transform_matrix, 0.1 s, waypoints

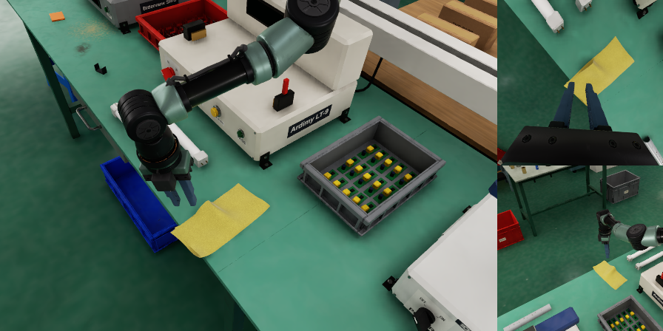R 481 -241 88, -13 15 -98, -6 99 15, 22. Camera 910 -89 696, -66 -5 -75, -12 99 5
matrix: -0.990 -0.058 -0.128 0.481 -0.077 0.986 0.145 -0.241 0.117 0.153 -0.981 0.088; gripper: 0.022

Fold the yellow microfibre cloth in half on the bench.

matrix: -0.988 -0.058 -0.140 0.479 -0.078 0.986 0.144 -0.239 0.130 0.153 -0.980 0.090
